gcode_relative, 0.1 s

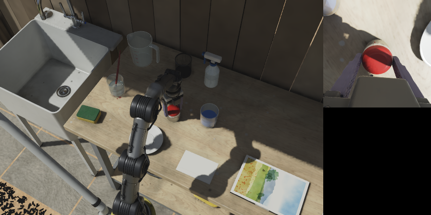R 475 74 51, 0 0 -100, -85 53 0, 61. Camera -235 -322 1293, 47 30 -83, 48 -88 -5

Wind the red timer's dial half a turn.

G91 G1 X0.0 Y0.0 Z0.0 A0.0 B0.0 C0.0 S55.8
